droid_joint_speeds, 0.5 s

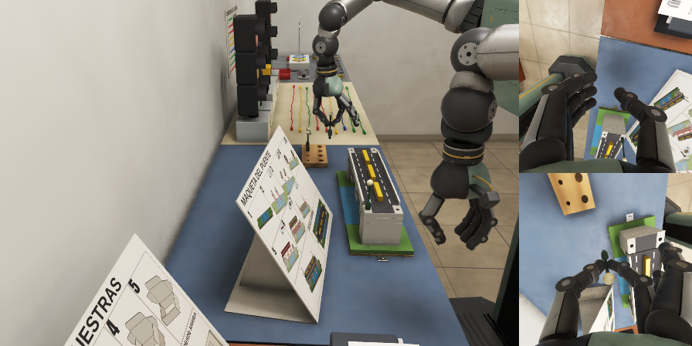R joints 115 45 -121 106 -74 18 -17, 496 -263 199, -9 2 -100, -97 24 9, 0, tips 0 -9 145, 23 81 143, 0 9 147, -23 82 143. L joints 130 73 -131 123 -84 10 -43, 391 391 203, -6 0 -100, 100 0 -6, 25, tips 0 22 145, 23 -21 147, 0 -21 147, -23 -21 147. Torso joints 718. Base. Camera 735 1024 636, -1 -90 -43, -100 3 -3

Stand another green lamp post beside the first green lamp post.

[-0.10, -0.25, 0.21, 0.18, 0.04, -0.03, 0.61, 1.00, 0.000, 0.000, 0.000, 0.000, 0.000, 0.000, 0.000, 0.000, 0.000, 0.000, 0.000, 0.000, -0.01, 0.00, 0.00, 0.00, 0.01, -0.01, 0.00, 0.79, 0.000, 0.000, 0.000, 0.000, 0.000, 0.000, 0.000, 0.000, 0.000, 0.000, 0.000, 0.000, 0.003, 0.000, 0.000, 0.000]
